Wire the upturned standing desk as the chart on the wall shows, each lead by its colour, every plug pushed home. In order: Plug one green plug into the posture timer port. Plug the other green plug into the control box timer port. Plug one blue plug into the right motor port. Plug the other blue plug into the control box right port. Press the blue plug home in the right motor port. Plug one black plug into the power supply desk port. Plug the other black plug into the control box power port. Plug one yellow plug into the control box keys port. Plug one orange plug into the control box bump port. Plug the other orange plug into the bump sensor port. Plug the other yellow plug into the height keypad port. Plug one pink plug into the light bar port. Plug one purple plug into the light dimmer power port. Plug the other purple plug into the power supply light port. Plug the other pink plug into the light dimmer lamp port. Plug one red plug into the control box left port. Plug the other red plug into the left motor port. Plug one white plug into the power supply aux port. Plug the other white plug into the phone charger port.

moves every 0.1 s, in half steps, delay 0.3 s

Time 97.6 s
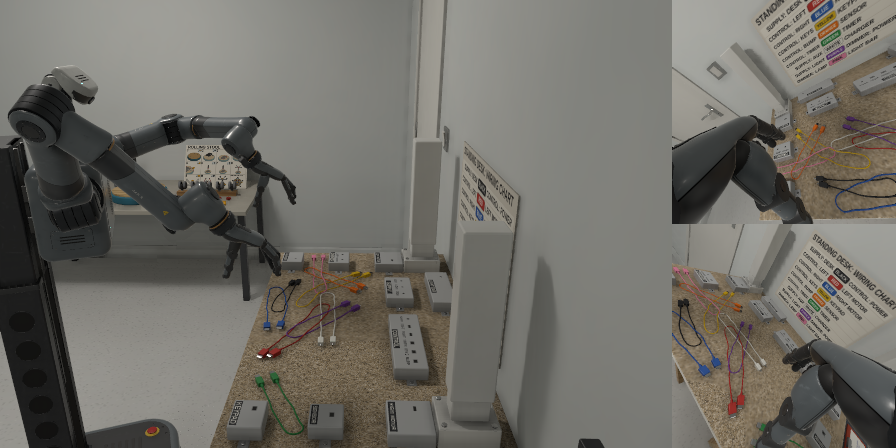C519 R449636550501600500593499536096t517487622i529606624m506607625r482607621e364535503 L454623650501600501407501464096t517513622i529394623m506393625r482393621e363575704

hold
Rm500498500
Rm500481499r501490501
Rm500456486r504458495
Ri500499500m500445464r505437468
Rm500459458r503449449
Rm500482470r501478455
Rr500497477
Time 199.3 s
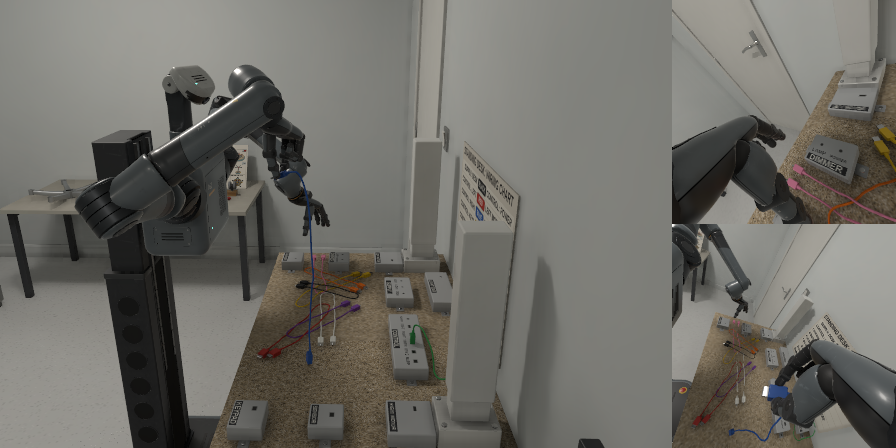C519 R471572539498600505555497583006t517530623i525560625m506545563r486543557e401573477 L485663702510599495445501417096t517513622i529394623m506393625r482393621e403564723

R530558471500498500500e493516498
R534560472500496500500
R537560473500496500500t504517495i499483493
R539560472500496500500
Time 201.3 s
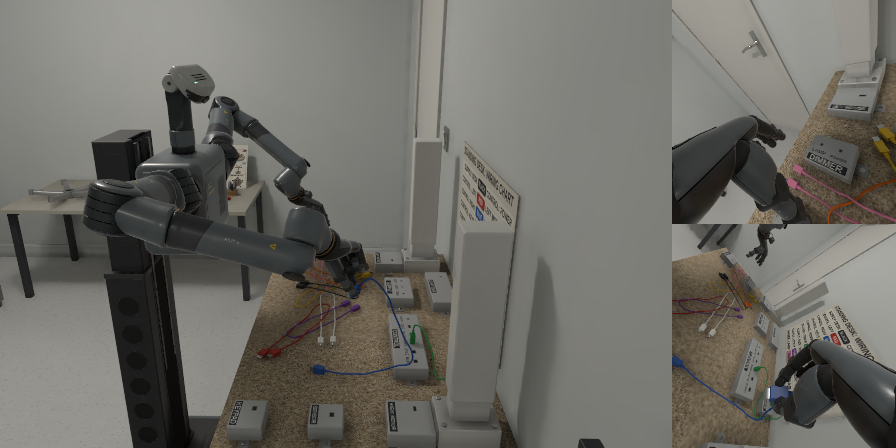C519 R512630509543590499530487594004t514532623i525559625m506545563r486543557e403572477 L485663702510599495445501417096t517513622i529394623m506393625r482393621e403564723

R536552471497492465500
R537556473498492467500e542508499
R538560477498494467500
R538562477500494466500e553524499
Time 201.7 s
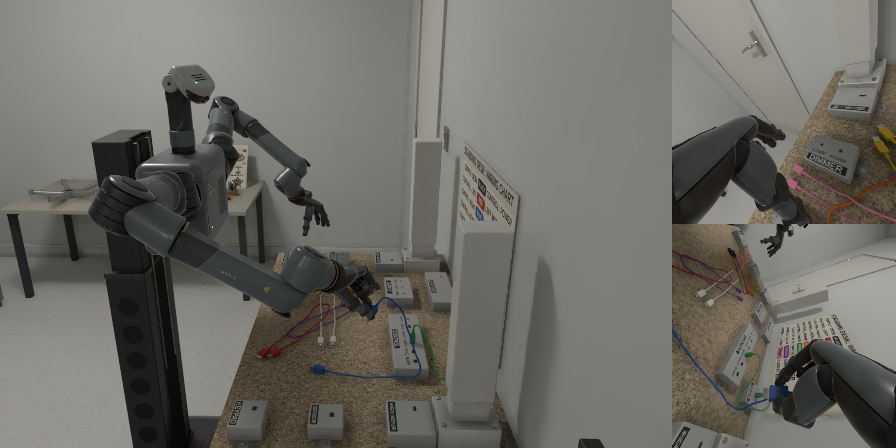C519 R520641503564577501520482596004t515531623i525559625m506545563r486543557e407571477 L485663702510599495445501417096t517513622i529394623m506393625r482393621e403564723

R539556474500494466500
R535562474500496472500
R537558475501496474500
R534560478500496478500t511533485
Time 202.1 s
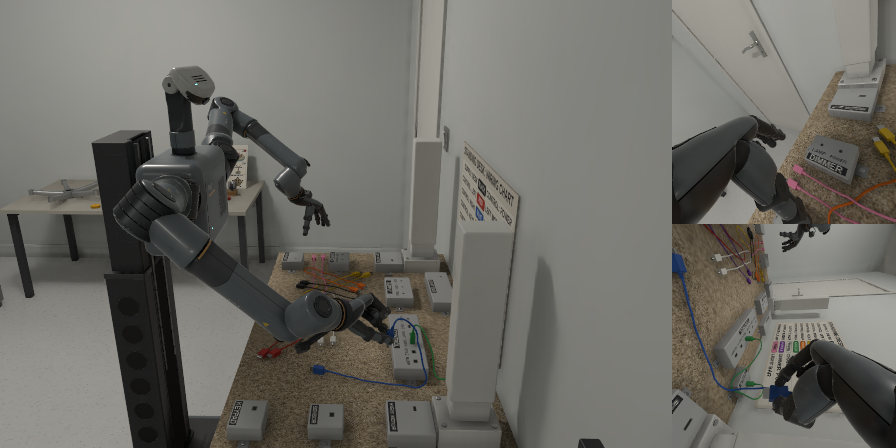C519 R528652498578562504511480597004t515531623i525559625m506545563r486543557e418574477 L485663702510599495445501417096t517513622i529394623m506393625r482393621e402564723

R533562481501498485500
R528562485499500492500
R521558488
R512550493t508531487i498470484
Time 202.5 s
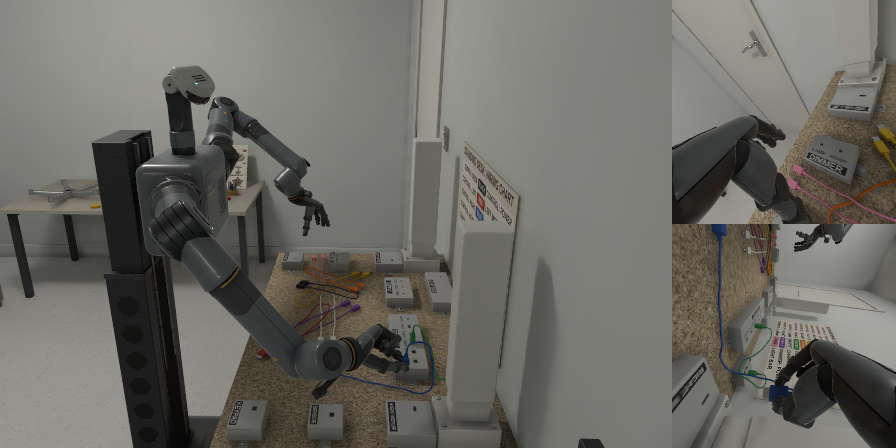C519 R537666492589545507503479598004t516531623i525559625m506545563r486543557e432584478 L485663702510599495445501417096t517513622i529394623m506393625r482393621e403564723

R507542495t507527489i498473486
R504532499t506520493i498480491m500500499r500500499
R502524499t505515496i498485494e514514509
R500512500
